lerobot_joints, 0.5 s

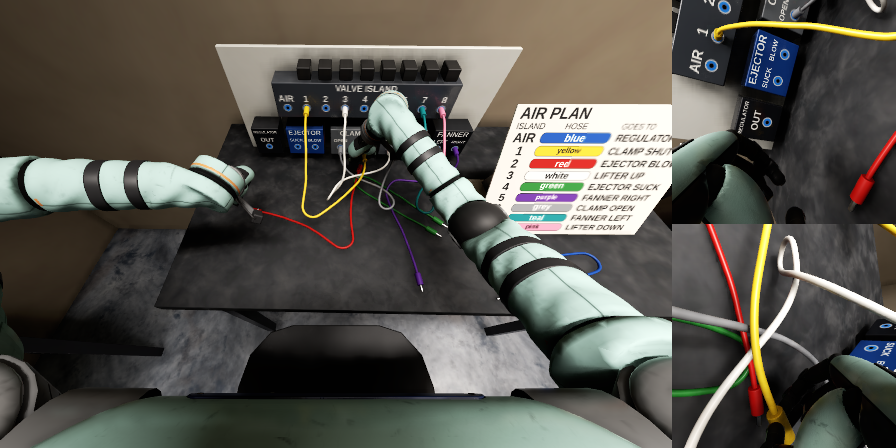R joints 62 15 -25 63 66 -94 -40, 642 -84 51, 44 -35 -83, 4 93 -37, 3, tips 16 27 90, 17 48 91, 5 38 52. L joints 74 68 -79 129 63 -99 96, 474 229 93, 14 40 -91, -97 23 -5, 14, tips 14 -21 91, 14 -58 92, 5 -37 62. Torso joints 258. Base. Head 0 52. Camera 124 1 519, 52 0 -85, 0 -100 0
{"right_j1.pos": 61.9, "right_j2.pos": 14.9, "right_j3.pos": -24.7, "right_j4.pos": 63.0, "right_j5.pos": 66.4, "right_j6.pos": -93.9, "right_j7.pos": -39.7, "right_grip.pos": 4, "right_thumb_x.pos": 15.5, "right_thumb_y.pos": 27.0, "right_thumb_z.pos": 90.3, "right_index_x.pos": 16.6, "right_index_y.pos": 47.8, "right_index_z.pos": 91.4, "right_middle_x.pos": 5.5, "right_middle_y.pos": 37.9, "right_middle_z.pos": 52.3, "left_j1.pos": 74.1, "left_j2.pos": 68.0, "left_j3.pos": -79.2, "left_j4.pos": 129.0, "left_j5.pos": 62.7, "left_j6.pos": -99.4, "left_j7.pos": 95.9, "left_grip.pos": 17, "left_thumb_x.pos": 14.4, "left_thumb_y.pos": -20.8, "left_thumb_z.pos": 90.6, "left_index_x.pos": 14.1, "left_index_y.pos": -57.8, "left_index_z.pos": 91.5, "left_middle_x.pos": 5.4, "left_middle_y.pos": -36.7, "left_middle_z.pos": 62.0, "t1.pos": 257.8, "forward.pos": 0.0, "left.pos": 0.0, "turn_left.pos": 0.0, "pan.pos": 0.1, "tilt.pos": 52.0}

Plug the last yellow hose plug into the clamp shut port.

{"right_j1.pos": 63.3, "right_j2.pos": 14.2, "right_j3.pos": -24.8, "right_j4.pos": 59.1, "right_j5.pos": 65.7, "right_j6.pos": -91.4, "right_j7.pos": -42.0, "right_grip.pos": 0, "right_thumb_x.pos": 16.0, "right_thumb_y.pos": 33.7, "right_thumb_z.pos": 87.3, "right_index_x.pos": 17.1, "right_index_y.pos": 41.7, "right_index_z.pos": 88.2, "right_middle_x.pos": 5.5, "right_middle_y.pos": 37.9, "right_middle_z.pos": 52.2, "left_j1.pos": 74.2, "left_j2.pos": 67.9, "left_j3.pos": -79.2, "left_j4.pos": 129.0, "left_j5.pos": 62.8, "left_j6.pos": -99.4, "left_j7.pos": 95.8, "left_grip.pos": 17, "left_thumb_x.pos": 14.4, "left_thumb_y.pos": -20.8, "left_thumb_z.pos": 90.6, "left_index_x.pos": 14.8, "left_index_y.pos": -58.4, "left_index_z.pos": 91.5, "left_middle_x.pos": 5.4, "left_middle_y.pos": -36.7, "left_middle_z.pos": 62.2, "t1.pos": 257.8, "forward.pos": 0.0, "left.pos": 0.0, "turn_left.pos": 0.0, "pan.pos": 0.1, "tilt.pos": 52.0}
